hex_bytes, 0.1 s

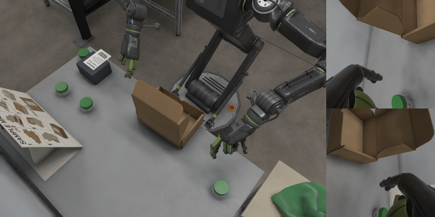R -176 863 757, -46 89 -7, 18 2 -98, 96, tips 15 -11 123, 24 104 125, 6 104 125, -10 40 66, -21 39 60. L 210 859 352, 4 88 -46, 100 1 10, 94, tips 15 8 124, 24 -99 126, 6 -103 125, -10 -40 66, -21 -39 60. Base. Camera 1801, -2 85 53, 100 2 0

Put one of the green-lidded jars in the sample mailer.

73B87A88780C80381D0008008008008008008008007F38008008008008008008007627978AC7EF8027E317B800800800800800800800800800800800800800800800800800800
